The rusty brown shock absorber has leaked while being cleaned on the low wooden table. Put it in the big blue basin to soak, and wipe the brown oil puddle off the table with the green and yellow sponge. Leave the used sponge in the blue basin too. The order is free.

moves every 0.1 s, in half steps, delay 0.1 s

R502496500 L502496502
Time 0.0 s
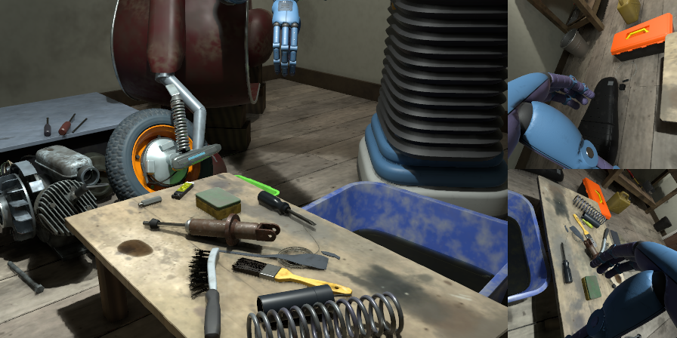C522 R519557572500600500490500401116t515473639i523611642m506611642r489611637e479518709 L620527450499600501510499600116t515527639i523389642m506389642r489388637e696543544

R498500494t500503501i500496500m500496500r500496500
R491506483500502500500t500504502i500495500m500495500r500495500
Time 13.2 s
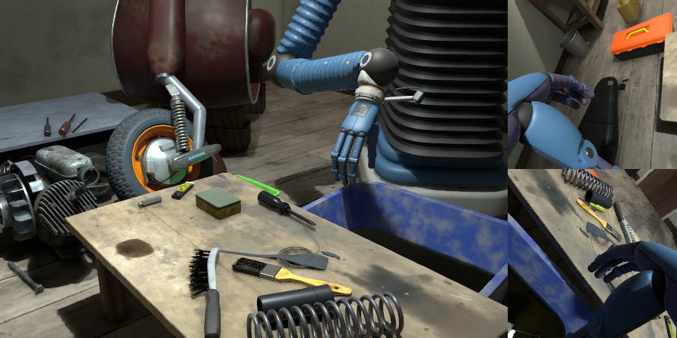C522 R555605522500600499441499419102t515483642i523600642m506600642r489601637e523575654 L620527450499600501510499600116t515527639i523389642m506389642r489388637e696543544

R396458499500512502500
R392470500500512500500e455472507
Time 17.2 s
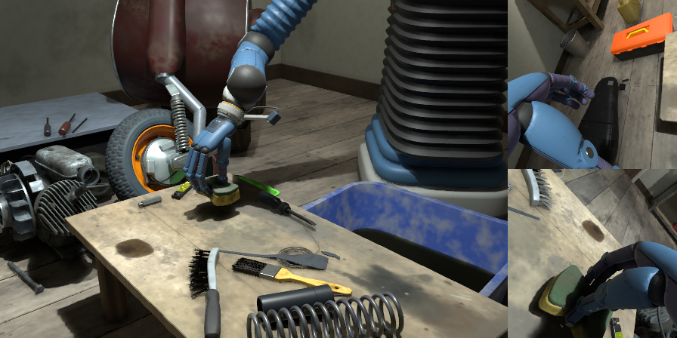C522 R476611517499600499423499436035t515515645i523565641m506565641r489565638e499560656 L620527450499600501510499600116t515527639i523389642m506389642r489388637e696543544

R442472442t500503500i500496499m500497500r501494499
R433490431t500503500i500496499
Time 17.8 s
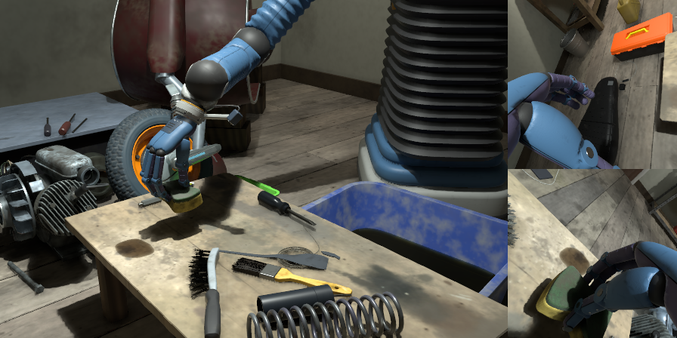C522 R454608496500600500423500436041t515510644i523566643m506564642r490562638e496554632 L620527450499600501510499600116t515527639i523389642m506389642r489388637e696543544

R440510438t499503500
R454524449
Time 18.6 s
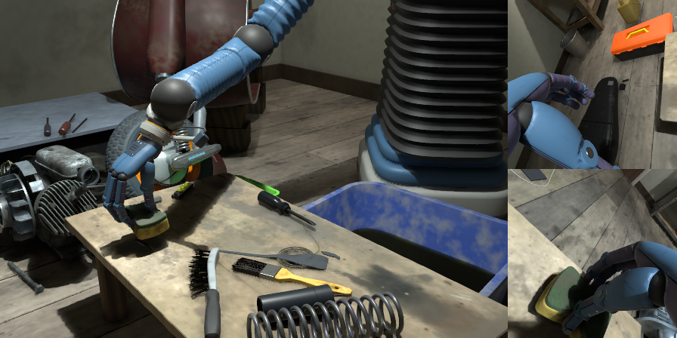C522 R443614484500600500423500436043t515508644i524566643m506564642r490562638e498551616 L621527450499600501510499600116t515527639i523389642m506389642r489388637e696543544

hold
R500494500m500499500
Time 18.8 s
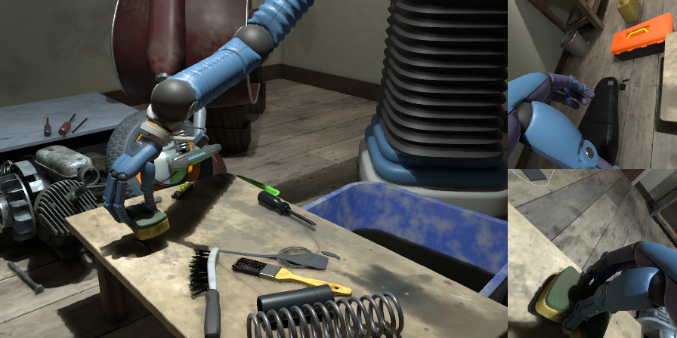C522 R443614483499600500423499436043t515508644i524566643m506564642r490562638e498551616 L621527450499600501510499600116t515527639i523389642m506389642r489388637e696543544

R500502500
R502518500
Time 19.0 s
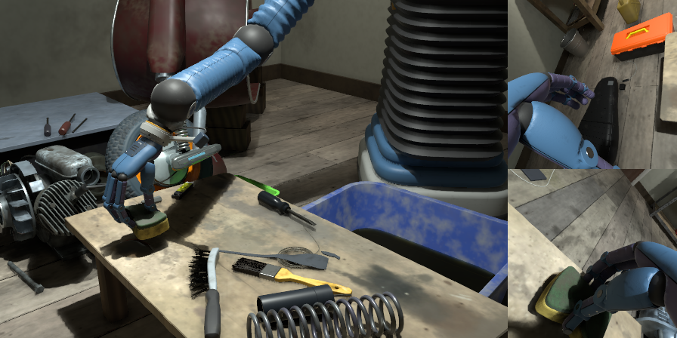C522 R443614483499600500423499436043t515508644i524566643m506565643r490562638e498551616 L620527450499600501510499600116t515527639i523389642m506389642r489388637e696543544

R504532502
R502540502m500498499
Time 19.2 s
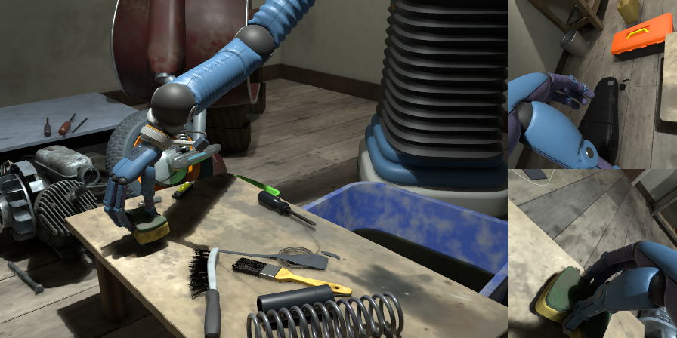C522 R443619483500600500423500436043t515508644i524567643m506565643r490562638e499552615 L620527450499600501510499600116t515527639i523389642m506389642r489388637e696543544

R492534495
R475516484
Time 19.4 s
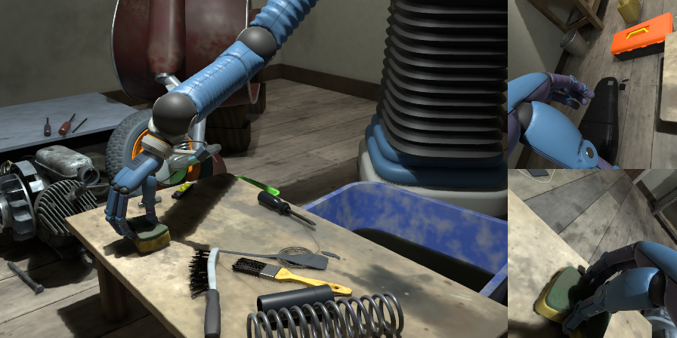C522 R443622483500600500423500436043t515508644i524567643m506565643r490562638e500553615 L620527450499600501510499600116t515527639i523389642m506389642r489388637e696543544

R462502477
R458500475
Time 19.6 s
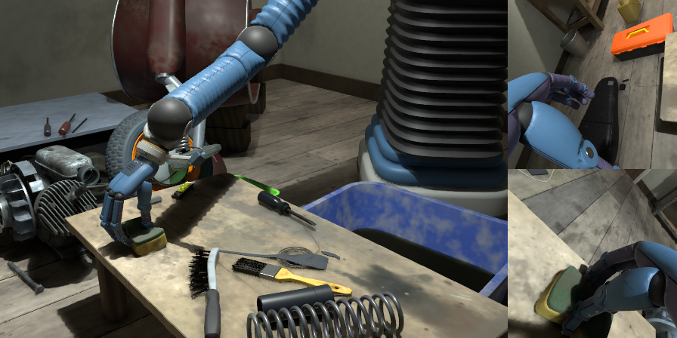C522 R439623480500600500423500436043t515507644i524566642m506564642r490561638e501550609 L621526450499600501510499600116t515527639i523389642m506389642r489388637e696543544

R462498471
R470494466
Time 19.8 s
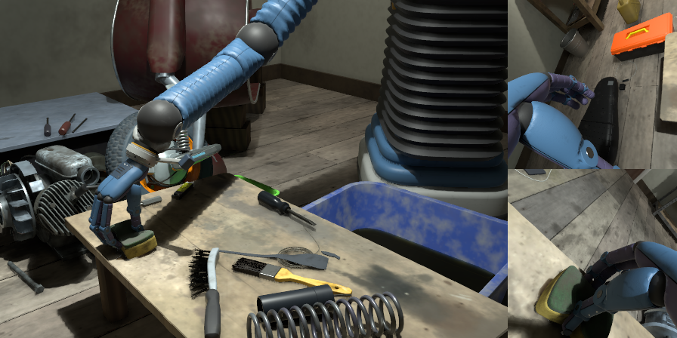C522 R435624478500600500423500436044t515507644i524566642m506564642r490561638e501549606 L620527450499600501510499600116t515527639i523389642m506389642r489388637e696543544

R491494461
R517496459
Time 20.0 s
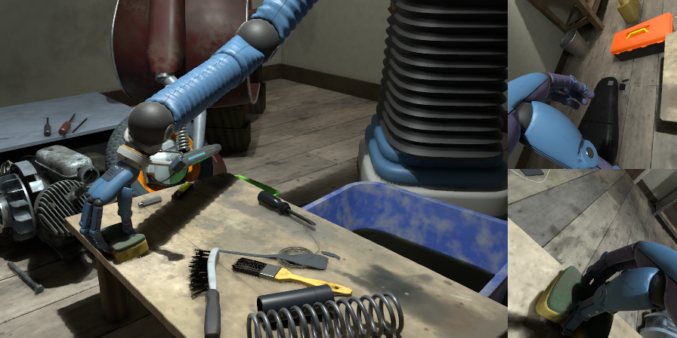C522 R433623473500600500423500436043t515507644i524566642m506564642r490561638e502545598 L620527450499600501510499600116t515527639i523389642m506389642r489388637e696543544

R536498476
R544498503r500499500e507518517
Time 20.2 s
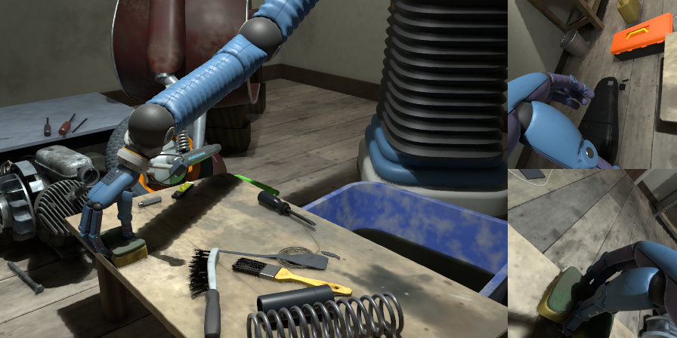C522 R436623470500600500423500436043t514507644i524566642m506565642r490562638e504545596 L620527450499600501510499600116t515527639i523389642m506389642r489388637e696543544

R546498529e499528546
R547498541
